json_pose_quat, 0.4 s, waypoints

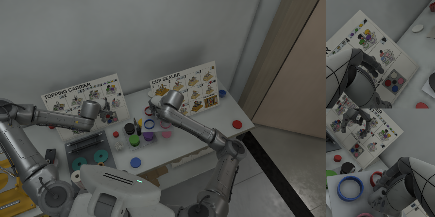R 630 6 208, 0 -1 -100, 62 78 0, 15, tips 15 30 134, 26 61 136, 7 62 135, -11 47 60. L 617 294 153, 0 0 -100, -98 -18 0, 65, tips 12 -10 134, 26 -91 136, 7 -92 135, -11 -43 71. Base. Camera -43 -146 1203, 58 10 -81, 16 -99 -1
{"right": {"position": [0.630, 0.006, 0.208], "rotation": [0.002, 0.329, 0.944, -0.002], "gripper": 0.015, "thumb": [0.015, 0.030, 0.134], "index": [0.026, 0.061, 0.136], "middle": [0.007, 0.062, 0.135], "ring": [-0.011, 0.047, 0.060]}, "left": {"position": [0.617, 0.294, 0.153], "rotation": [0.002, -0.770, 0.638, 0.000], "gripper": 0.065, "thumb": [0.012, -0.010, 0.134], "index": [0.026, -0.091, 0.136], "middle": [0.007, -0.092, 0.135], "ring": [-0.011, -0.043, 0.071]}, "base": [0.000, 0.000, 0.000]}

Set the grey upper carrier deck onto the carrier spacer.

{"right": {"position": [0.603, 0.116, 0.199], "rotation": [0.000, 0.143, 0.990, 0.000], "gripper": 0.001, "thumb": [0.016, 0.044, 0.130], "index": [0.024, 0.053, 0.133], "middle": [0.006, 0.056, 0.132], "ring": [-0.011, 0.046, 0.061]}, "left": {"gripper": 0.066, "index": [0.026, -0.092, 0.136], "middle": [0.007, -0.091, 0.135]}}
